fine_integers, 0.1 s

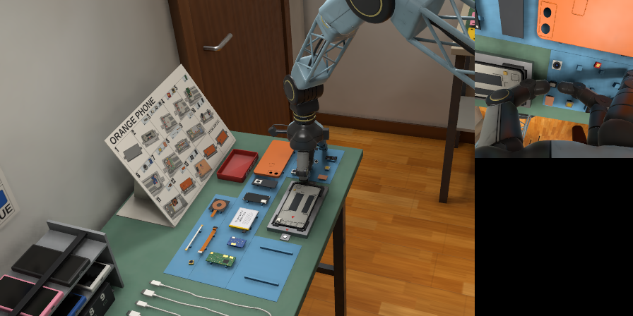R 703 -357 13, 0 5 -100, 9 -99 -5, 12, tips 0 -19 158, 30 124 157, 0 17 161, -30 123 159. Camera 310 883 1034, 36 -73 -59, -93 -36 -12
70252,-35714,1283,-30843,-1397,35,1201,0,-1878,15789,3035,12438,15721,0,1653,16055,-3034,12253,15896

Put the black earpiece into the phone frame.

70232,-35686,1341,-30845,-1401,26,995,0,-1678,15789,3034,12451,15709,0,1453,16055,-3034,12453,15696
